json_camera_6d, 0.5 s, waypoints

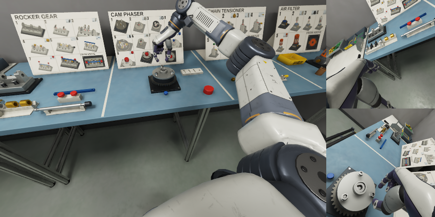R -7 -246 613, 0 69 72, -99 12 -12, 18, tips 15 23 124, 16 67 125, 7 43 74, -10 40 66, -21 39 59. L -522 140 169, 0 70 72, 51 62 -60, 96, tips 15 12 123, 21 -106 124, 4 -106 125, -13 -107 122, -28 -104 102. Base. Head -31 46. Camera 383, 0 -70 -72
{"right": {"position": [-0.007, -0.246, 0.613], "rotation": [0.166, 0.713, -0.682, -0.986, 0.117, -0.118], "gripper": 0.018, "thumb": [0.015, 0.023, 0.124], "index": [0.016, 0.067, 0.125], "middle": [0.007, 0.043, 0.074], "ring": [-0.010, 0.040, 0.066], "little": [-0.021, 0.039, 0.059]}, "left": {"position": [-0.522, 0.140, 0.169], "rotation": [0.861, -0.366, 0.353, 0.508, 0.618, -0.600], "gripper": 0.096, "thumb": [0.015, 0.012, 0.123], "index": [0.021, -0.106, 0.124], "middle": [0.004, -0.106, 0.125], "ring": [-0.013, -0.107, 0.122], "little": [-0.028, -0.104, 0.102]}, "base": [0.000, 0.000, 0.000], "head": [-0.532, 0.801]}

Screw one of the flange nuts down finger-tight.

{"right": {"position": [-0.006, -0.238, 0.619], "rotation": [0.144, 0.715, -0.684, -0.990, 0.103, -0.102], "gripper": 0.011, "thumb": [0.015, 0.029, 0.124], "index": [0.016, 0.061, 0.124], "middle": [0.006, 0.043, 0.073], "ring": [-0.010, 0.040, 0.065], "little": [-0.021, 0.039, 0.058]}, "left": {"position": [-0.522, 0.139, 0.169], "rotation": [0.861, -0.365, 0.353, 0.508, 0.618, -0.600], "gripper": 0.096, "thumb": [0.015, 0.012, 0.123], "index": [0.021, -0.106, 0.124], "middle": [0.004, -0.106, 0.125], "ring": [-0.013, -0.107, 0.122], "little": [-0.028, -0.104, 0.102]}, "base": [0.000, 0.000, 0.000], "head": [-0.532, 0.801]}
